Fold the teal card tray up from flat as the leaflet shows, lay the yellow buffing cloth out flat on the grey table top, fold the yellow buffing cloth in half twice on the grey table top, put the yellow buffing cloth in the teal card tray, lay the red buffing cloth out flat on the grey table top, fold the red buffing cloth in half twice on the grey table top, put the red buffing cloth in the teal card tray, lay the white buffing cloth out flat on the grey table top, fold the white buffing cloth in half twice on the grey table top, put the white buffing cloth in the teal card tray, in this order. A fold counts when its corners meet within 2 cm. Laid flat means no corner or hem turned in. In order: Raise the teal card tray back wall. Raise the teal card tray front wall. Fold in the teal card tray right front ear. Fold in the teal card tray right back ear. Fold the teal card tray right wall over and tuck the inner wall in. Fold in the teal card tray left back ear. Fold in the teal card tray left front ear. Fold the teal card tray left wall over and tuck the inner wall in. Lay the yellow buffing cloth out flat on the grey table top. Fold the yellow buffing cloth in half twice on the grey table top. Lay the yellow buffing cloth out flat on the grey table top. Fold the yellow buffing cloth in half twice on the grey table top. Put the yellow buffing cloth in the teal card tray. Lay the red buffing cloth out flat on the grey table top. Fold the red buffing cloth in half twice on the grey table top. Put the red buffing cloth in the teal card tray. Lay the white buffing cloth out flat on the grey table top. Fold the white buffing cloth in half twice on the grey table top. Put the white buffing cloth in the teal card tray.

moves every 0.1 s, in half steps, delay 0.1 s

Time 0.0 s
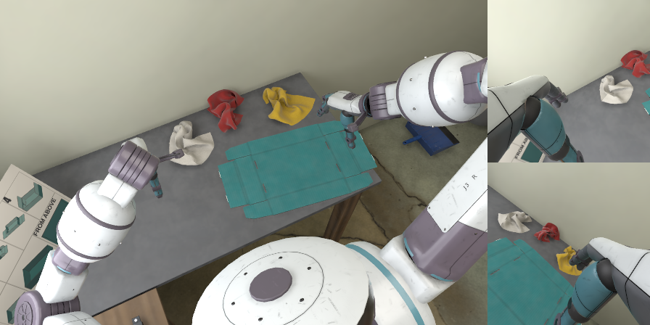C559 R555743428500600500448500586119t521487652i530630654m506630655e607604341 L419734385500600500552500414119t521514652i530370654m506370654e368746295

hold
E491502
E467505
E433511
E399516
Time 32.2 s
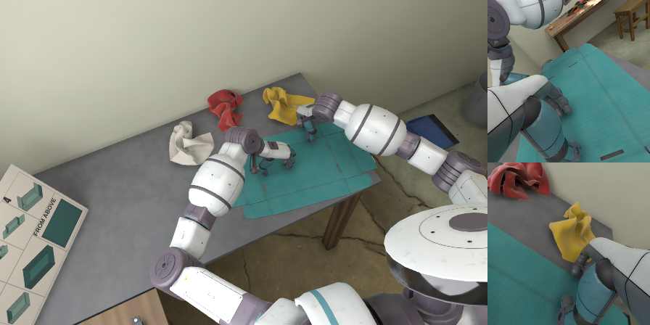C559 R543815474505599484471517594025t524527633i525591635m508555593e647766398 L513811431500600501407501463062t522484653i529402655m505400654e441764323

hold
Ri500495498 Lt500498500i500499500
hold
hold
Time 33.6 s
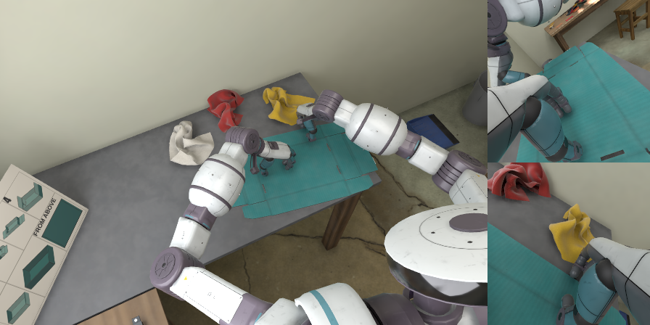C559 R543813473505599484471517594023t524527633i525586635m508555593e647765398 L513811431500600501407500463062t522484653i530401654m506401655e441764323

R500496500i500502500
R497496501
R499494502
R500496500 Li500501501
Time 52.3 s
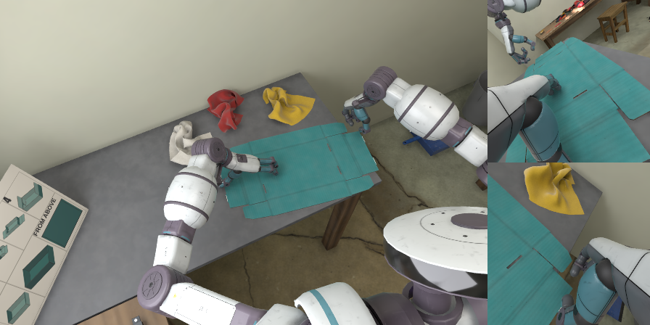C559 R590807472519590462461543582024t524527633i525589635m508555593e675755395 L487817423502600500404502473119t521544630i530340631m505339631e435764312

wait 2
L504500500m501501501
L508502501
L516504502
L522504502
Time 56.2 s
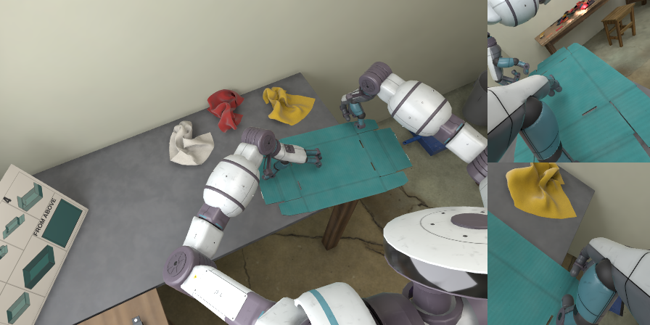C559 R587808479515590459469543585024t524527633i525589635m508555593e669755398 L528811428501600500404501473119t521540633i530344633m506342634e448770326

R489512529502512500500 L558494518t500495506i500509509m500510509
R494518519502508500500 L561494516t500493506i500511509m500511509
R497524512 L560492518t500491506i500506504m500510508
R500532504 L558492518t500491505i500506504m500507505
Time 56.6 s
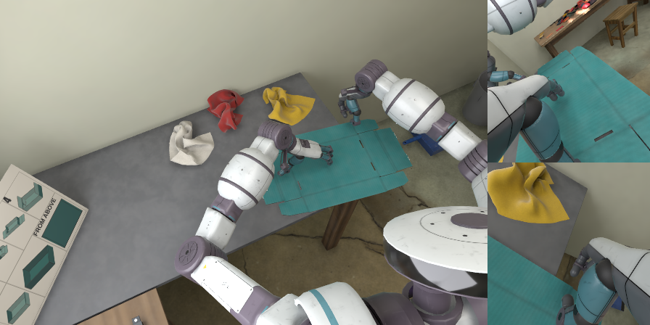C559 R585812485511590459475543587024t524527633i525589635m508555593e663756399 L542809432500600500404500473119t521531642i530356644m506356646e457771335

R500534500 L554496518t500494503i500505503m500505503e529496533
R500532498 L541506512500500502500t500496502i500504503m500504503
R500524498 L525510507t500496502i500504503m500503502
R500512500 L514510501t500498501i500503501
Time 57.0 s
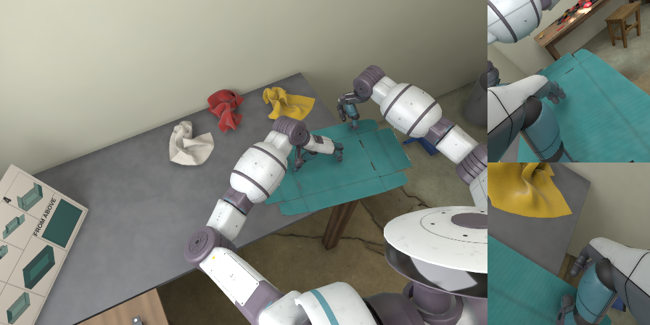C559 R585818485512590459475543587024t524527633i525589635m508555593e662758399 L550809435499600499404499473119t521523646i530360648m506361650e462771340

R500504500 Lt500494501i500509504m500505501
Lt500502499i500501501m500501500
L498500502t500501500i500497499
Rt500500501 Lt500496502i500500499m500501501
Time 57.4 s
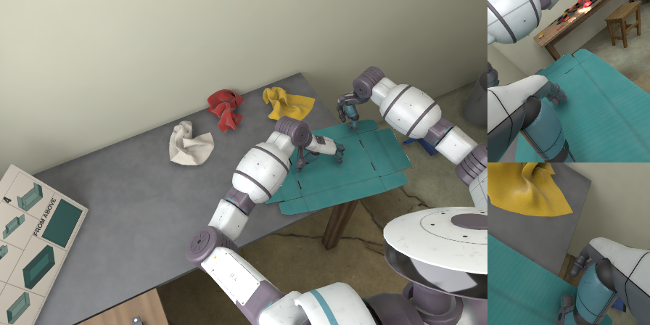C559 R585819485512590459475543587024t524527633i525589635m508555593e662758398 L551810435499600499404499473119t521521647i530365650m506364651e463771341

Lt500501500i500499500m500499500
Lt501500500i500500501
L500500502t500502500i500499500
hold
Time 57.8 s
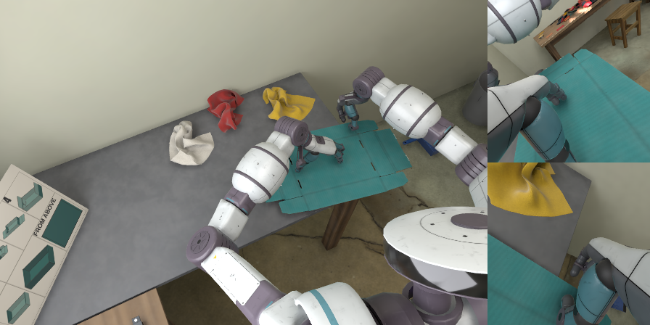C559 R585819485512590459475543587024t524527633i525589635m508555593e662758398 L551810435499600499404499473119t521520648i530363650m506363651e463771341

hold
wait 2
L498504500
L498508502
L498510502
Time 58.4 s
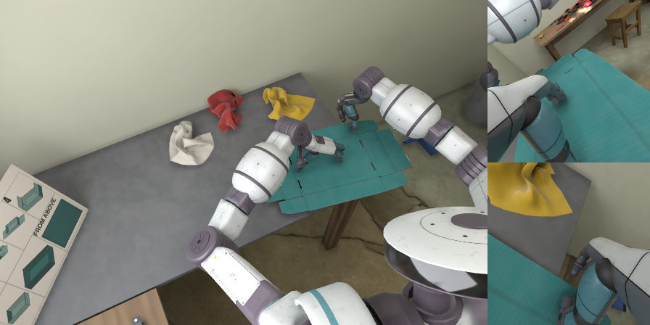C559 R585819485512590459475543587024t524527633i525589635m508555593e662758398 L551810435499600499404499473119t521520648i530363650m506363651e463771341

Rt501500500 L500510502
L500510500
R500502500 L500500500
Lm499499500
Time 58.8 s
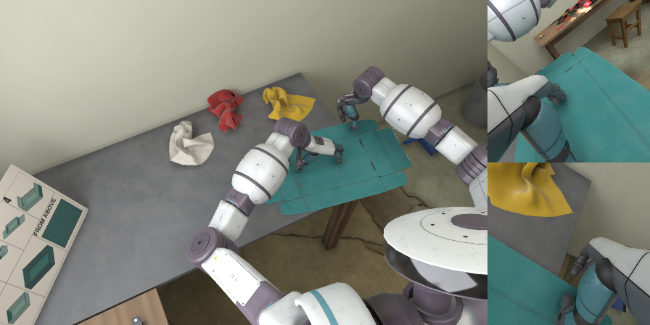C559 R585819485512591459475543587024t524527633i525589635m508555593e662758398 L551812435500600500404500473119t521520648i530363650m506363650e463772340

hold
hold
Rt500500501
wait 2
R500502500 L500506502
L500510500
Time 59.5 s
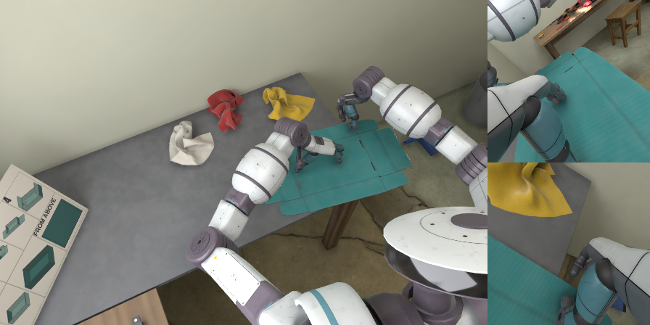C559 R585818485512591459475543587024t524527633i525589635m508555593e662758398 L551812435499600500404499473119t521521648i530363650m505362650e463772341

L500514500500500500500
L500516500m500500501
hold
Rt500499500 Lm500500501
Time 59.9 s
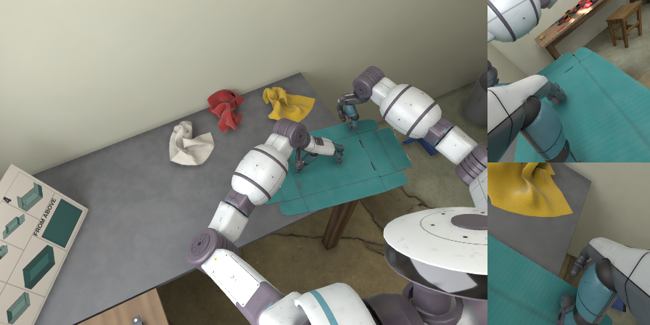C559 R585818485512591459475542587024t524527634i525589635m508555593e662758398 L551812436501600501404501473119t521521648i530363650m506363650e463773340

Lt501500500
R500502502
Lm499500501
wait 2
R502502500498500500500 L500514498
R502502496494500497500 L500516498m499500502
R503502492488500497500t500501500
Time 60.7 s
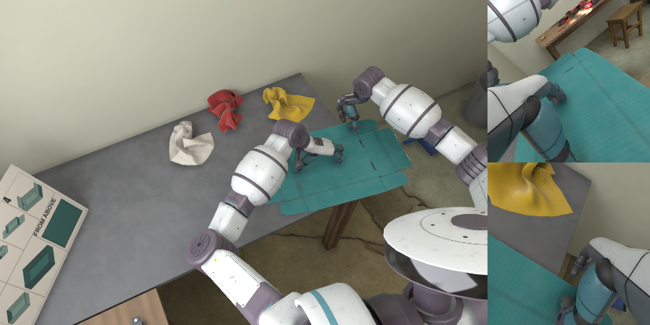C559 R586818484512590458475543587025t524527633i525589635m508555593e662758398 L551812436502600501404502473119t521521648i530363650m506363650e463773339

R503502488484500496500
R503502488486500497500 L500516500
R503500486 Lm499500501
R506500484
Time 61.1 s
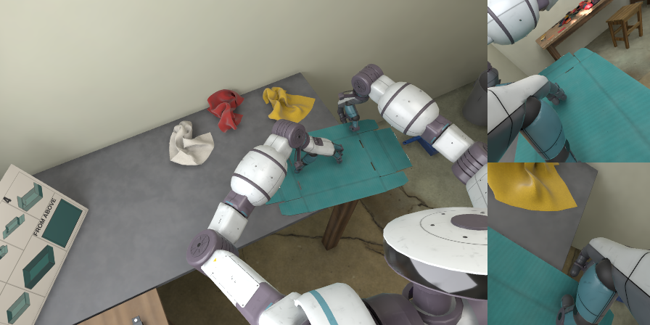C559 R586818481514586450476551582024t524528633i525589635m508555593e659757400 L551812436502600501404502473119t521521648i530363650m506363651e463773339

R508502485
R505500486
R503498488
R501494492 Lm498500500
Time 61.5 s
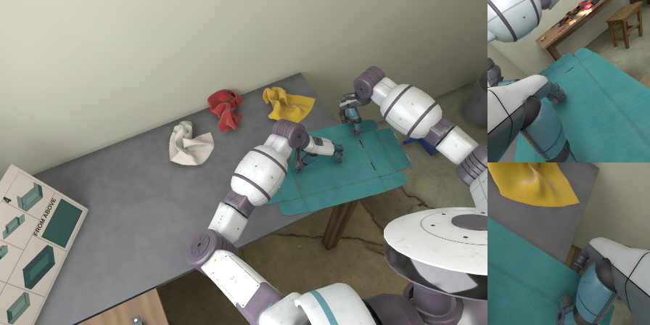C559 R587818478514586451476551583024t524528633i525589635m508555593e662758398 L551812436502600501404502473119t522521648i530363650m506363651e463773339

R502490496
R502486498m500499499 Lt500500499
R500484500
R500482500
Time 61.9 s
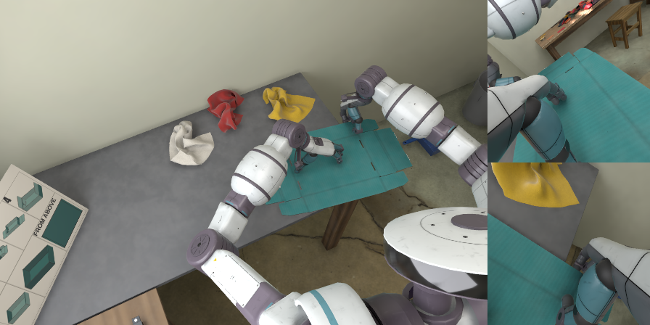C559 R588815477514586450477552582024t524528633i525590635m508554593e664758398 L551812436502600501404502473119t522521647i530363650m506363650e463773339

R502482500 Lt500501500m499499501
R502482498i500497499 Lt500498501i500502501m499500501
R502482498 Lt500494502i500504502m500502501
R500480496i500495498 Lm500503501
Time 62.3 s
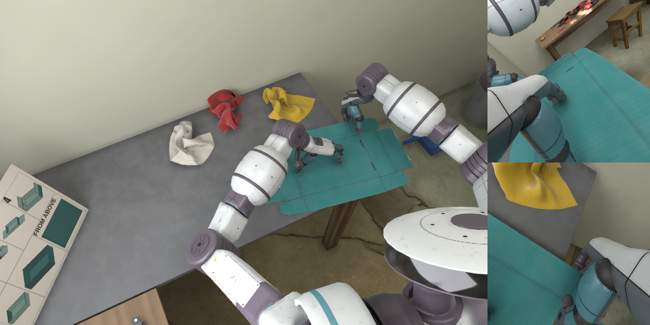C559 R588812476514585450477552582025t524528633i524592636m508554592e665757398 L551812436502600501404502473119t521521648i530365651m507361650e463773339

R501480494i501494498 Lt500496501
R501482494i501493497 Li500500499
R501486494 Lt500498501m499503501
Ri501492497
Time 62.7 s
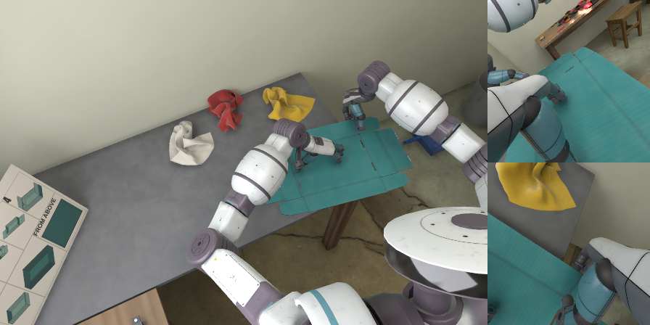C559 R589808475514585450477552582025t524528633i524592636m508554592e666756398 L551812436501600501404502473119t522519648i530367651m507361649e463772340

Ri501492497 L498516498t500497501
Ri501492497 L498514498i500500501
Ri501492497 Lm499504502
L500516498m499504502
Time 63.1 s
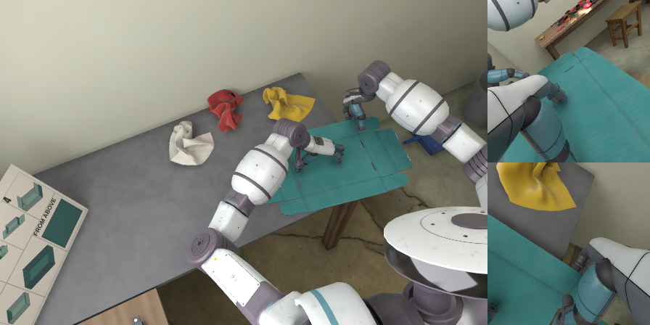C559 R589808475514585450477552582024t524528633i525590635m508554592e667756398 L551812436501600501404501473119t521518648i530366651m507361649e463772340

L500520498t500499501
Rt500499500i501493497 L500524498i500499499m499503501
L498526498t500499500i500498499
L496528498t500499500
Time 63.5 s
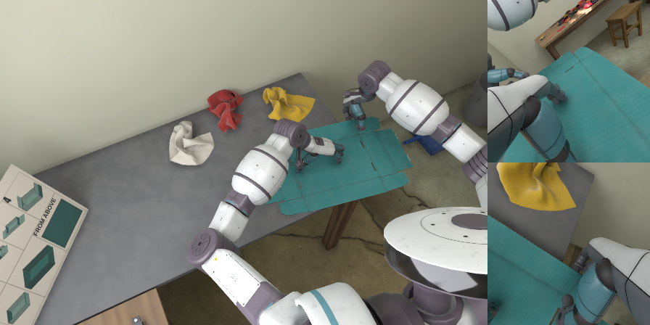C559 R589808474514585450477552582024t524527633i525589635m508554592e667756398 L551812436501600501404501473119t521520649i530367651m507362649e463773340

Ri501493497 L496530498t500499500m499501502
Lm499502502
L496532498
hold
